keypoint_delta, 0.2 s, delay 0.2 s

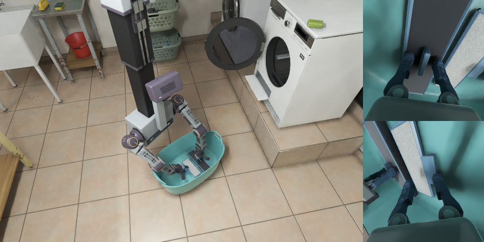R -52 1811 996, 52 76 39, -61 65 -45, 32. L 74 1818 1088, 0 100 0, -80 0 -60, 34. Base. Camera 1868, -4 76 65, 100 5 0

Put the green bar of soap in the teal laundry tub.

R491467491462546474451523465 L500448501499501500499501500 B500500500
